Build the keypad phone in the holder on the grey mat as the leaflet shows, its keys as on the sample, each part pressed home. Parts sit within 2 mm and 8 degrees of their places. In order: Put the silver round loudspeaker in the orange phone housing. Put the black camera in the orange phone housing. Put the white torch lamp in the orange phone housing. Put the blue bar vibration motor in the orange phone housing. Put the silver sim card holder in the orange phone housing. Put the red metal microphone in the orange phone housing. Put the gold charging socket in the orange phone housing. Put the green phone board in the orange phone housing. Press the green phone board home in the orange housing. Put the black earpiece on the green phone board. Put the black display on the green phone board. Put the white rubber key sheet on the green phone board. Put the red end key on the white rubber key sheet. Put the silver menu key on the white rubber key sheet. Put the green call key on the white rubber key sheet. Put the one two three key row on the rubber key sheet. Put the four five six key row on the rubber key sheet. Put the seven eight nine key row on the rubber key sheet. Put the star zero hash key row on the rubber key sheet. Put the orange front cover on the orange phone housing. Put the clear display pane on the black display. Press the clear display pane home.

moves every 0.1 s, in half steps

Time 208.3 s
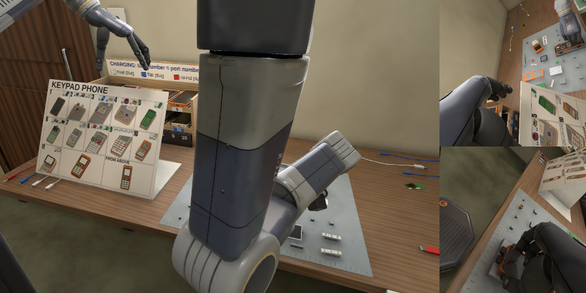C529 R523611353500600500404500530000t518537606i519554608m506545564r490542557l478541552e499558293 L434533418501600500401501486096t515512623i521394624m504394625r487393622l472396602e356523378

R500510500t501504499i501495497r499501500
hold
hold
hold
R501500499
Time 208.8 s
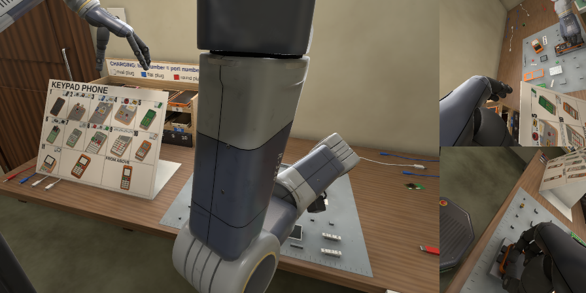C529 R522612354500600500404500530000t518537607i520553608m506545564r490542557l478541552e499558293 L434533418501600500401501486096t515512623i521394624m504394625r487393622l472396602e356523378

R501498501
hold
hold
R500500497
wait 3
Rt500502499i500498498
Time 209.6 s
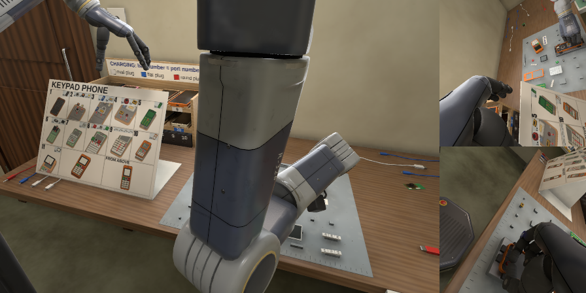C529 R523611354500600500404500530000t518537607i520553608m506545564r490542557l478541552e499558294 L434533418501600500401501486096t515512623i521394624m504394625r487393622l472396602e356523378

Rt500500499i500499500
Rt500498500i500502500
Rt500497500i500503500
Rt500497500i500505500
Rt500499500i499504500m500499504r500500502l500500502
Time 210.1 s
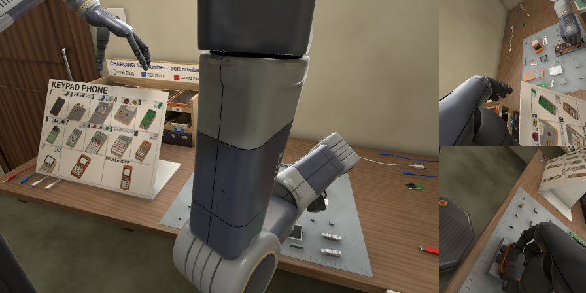C529 R523611354500600500404500530002t518534606i520557608m506545564r490542557l478541552e499558294 L434533418501600500401501486096t515512623i521394624m504394625r487393622l472396602e356523378

Ri499503500
Rt500501500
R501494499r500499502
R500484500l500499501
R504474496500500497500t499492502i499508500m500500503r500498503l500500502
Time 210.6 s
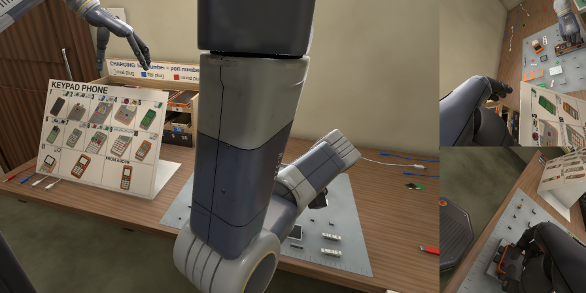C529 R523609354501600500404501530002t518535606i519559608m506544568r490541561l478540554e499558294 L434533418501600500401501486096t515512623i521394624m504394625r487393622l472396602e356523378

R515466490498500494500t498485501i498517500m500500504r500498503
R532468482496500493500t497481505i497523507m500500505r500499503l501500502
R550480475t498483512i497525517
R550494475t499476516i498524516m500500502r500500502l500500502
R537500481500500500500t501480512m500500501l500500502
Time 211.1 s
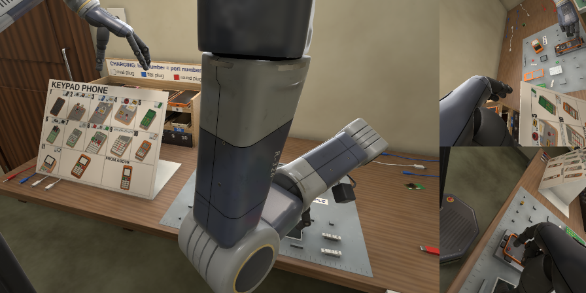C529 R533604349504600498405504530049t516505622i515596626m506543573r490540564l478541557e500559298 L434533418501600500401501486096t515512623i521394624m504394625r487393622l472396602e356523378

R522502489t501485505i500507501r500500502
Rt499494501
R502500496t499497500l501499501
hold
hold
hold
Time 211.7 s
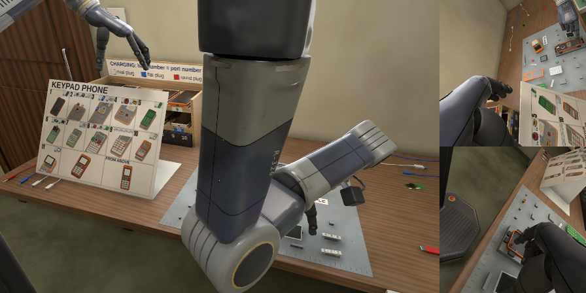C529 R535604348504600498405505530062t515495624i515599625m506543574r490540566l479540559e500559300 L434533418501600500401501486096t515512623i521394624m504394625r487393622l472396602e356523378

R501508499
R503516500
R501514499
R500508497
R499504499
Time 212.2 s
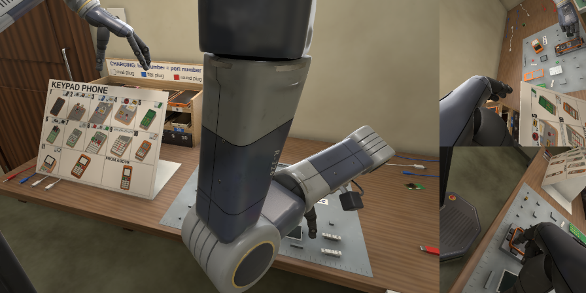C529 R535607348504600498405505530062t515495624i515599625m506543574r490540566l479540559e500559300 L434533418501600500401501486096t515512623i521394624m504394625r487393622l472396602e356523378

R500498500
R501484499i500499500
R501474499
R500480497
hold
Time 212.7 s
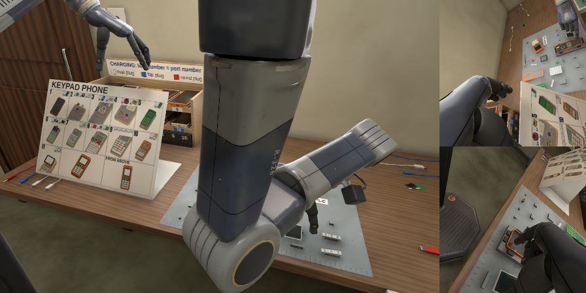C529 R535603348505600498405505530061t515495624i515598625m506543574r490540566l479540559e500559300 L434533418501600500401501486096t515512623i521394624m504394625r487393622l472396602e356523378

hold
hold
R477496504t500509500i500492500
R450492513t500511497i500488494
R428492518501500501500t500511494i500489493
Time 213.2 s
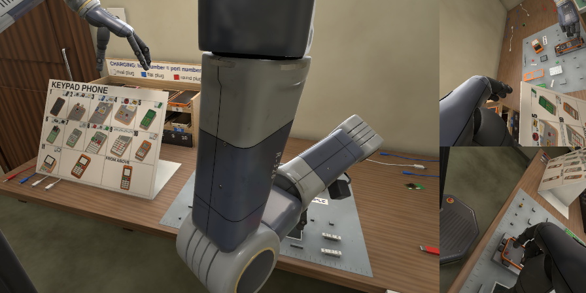C529 R528602350505600498405505529047t515504623i515587623m506543574r490540566l479540559e499559296 L434533418501600500401501486096t515512623i521394624m504394625r487393622l472396602e356523378

R411496523t500511487i501489483
R404500524503500503500t500511485i501490487
R402504522501500504500t501512488i501490490
R402506522501500504500t501512493i501490497
R402510522t501509497i501489499
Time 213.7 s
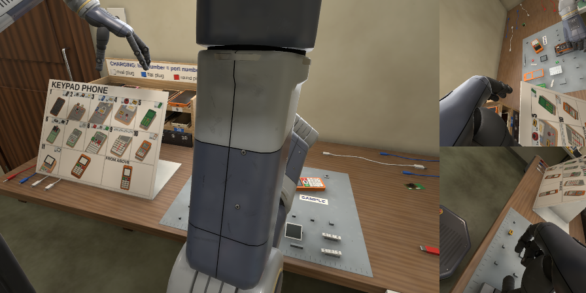C529 R501603357502600498404503529021t516521607i517572608m506543574r490540566l479540559e499556284 L434533418501600500401501486096t515512623i521394624m504394625r487393622l472396602e356523378

R404514521503500503500t501510499i501489500
R410520519t501507500i501495500
R430528514503500503500i501497500
R453532510t500501500i500499500
R478528506t500498499i501494498m500500499r500501499
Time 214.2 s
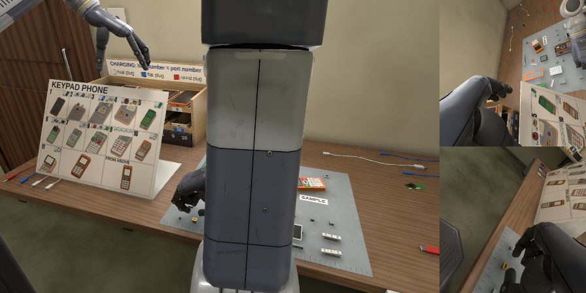C529 R482610361501600499404501529009t517530606i518564608m506543574r490540566l479540559e503556281 L434533418501600500401501486096t515512623i521394624m504394625r487393622l472396602e356523378

R494518502t500499500i500499500m500500501r500501500
R500508500501500501500t500502499i500497499m500500501
Rt501509497i501494497m500500498r500500498l500500498
Rt500501500i500499500m500501500r500499500l500499500
Rt500500501i499503501r500500501
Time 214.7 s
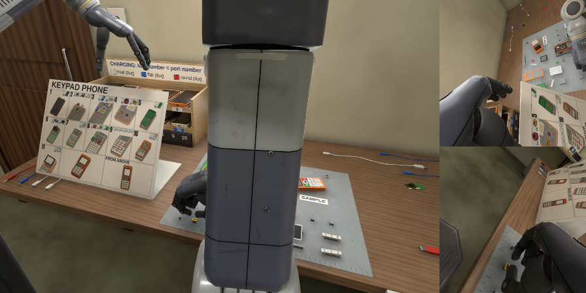C529 R482612362500600500404500529003t518533605i519558606m506544573r490540565l479539558e503556282 L434533418501600500401501486096t515512623i521394624m504394625r487393622l472396602e356523378

R501502499m500500502r500500501l500500501
R501508499t500499501
R503516500500502500500
R501514499
R501508499
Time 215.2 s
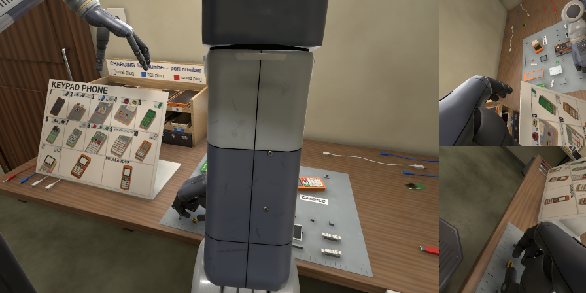C529 R482614362500600499405500530007t517531606i518563607m506544575r490540566l478539559e503556282 L434533418501600500401501486096t515512623i521394624m504394625r487393622l472396602e356523378

R500504497
hold
hold
R501500499
hold
hold
R501500499
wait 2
Rt500504500i500496500
R499500499t500505500
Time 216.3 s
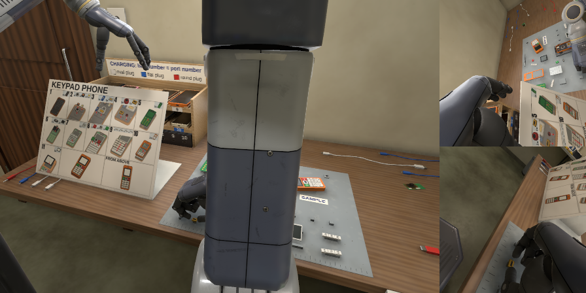C529 R482615362500600500405500530006t517532606i518562608m506543575r490540566l478539559e503556282 L434533418501600500401501486096t515512623i521394624m504394625r487393622l472396602e356523378

Ri501495500
Ri501495500
Ri501495500
Rt500498499i500499499
Rt500501498i500497498m500500497r500500498l501500498
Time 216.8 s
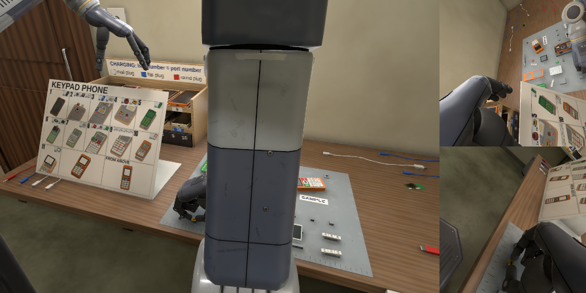C529 R482615362500600500405500530001t518535607i519557608m506543574r490540566l478539559e503556282 L434533418501600500401501486096t515512623i521394624m504394625r487393622l472396602e356523378

Rr500500497
Rt501504499i501497499m500500497l501500497
Rm500500497r500500497
Ri501496498m500500497r500500497l500500498
Rt500504498m500500497l500500498
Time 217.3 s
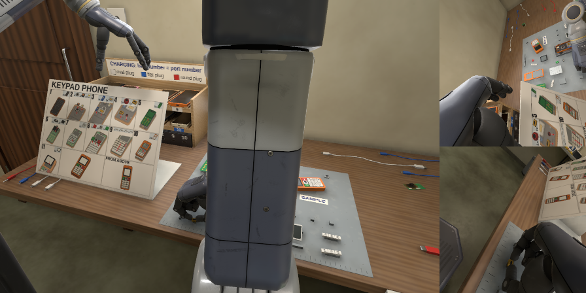C529 R482615362500600500405500530001t518535606i519557608m506544570r490540562l479539556e503556282 L434533418501600500401501486096t515512623i521394624m504394625r487393622l472396602e356523378

Rm500500497r500500497l500501498
hold
R500492497m500500497r500501498l500501498
R502484496
R510470496
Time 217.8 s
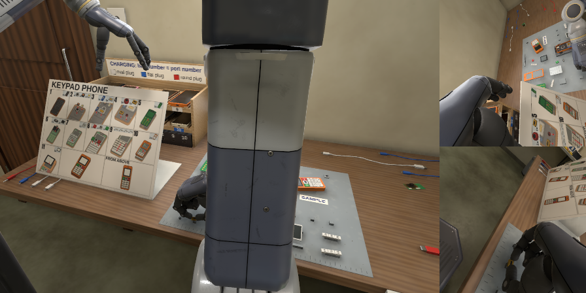C529 R482613362500600500405500530001t518535606i519557608m506544566r490541559l478541553e503556282 L434533418501600500401501486096t515512623i521394624m504394625r487393622l472396602e356523378

R524460494500502500500m500501499r500501499l500501499
R549458489500504500500
R572462482500504500500
R588474478500504500500
R593488479500504500500
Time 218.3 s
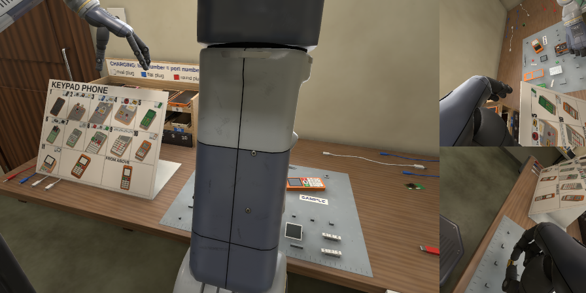C529 R497604359500600500406500533001t518535606i519557608m506544564r490541558l478542552e500555281 L434533418501600500401501486096t515512623i521394624m504394625r487393622l472396602e356523378

R593500482500504500500
R588512481500504500500
R568522483497504500500
R546526489
R523524493
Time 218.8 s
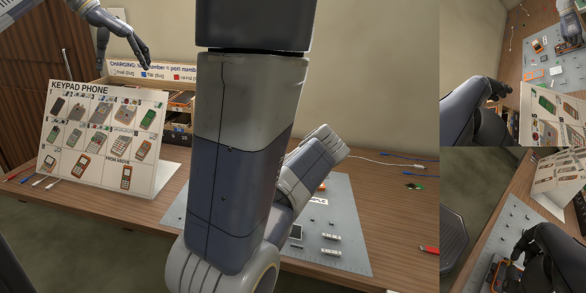C529 R517607355499600500407500536001t518535606i519557608m506544564r490541558l478542552e498557289 L434533418501600500401501486096t515512623i521394624m504394625r487393622l472396602e356523378

R507516496
R500508497501502499500
hold
hold
hold
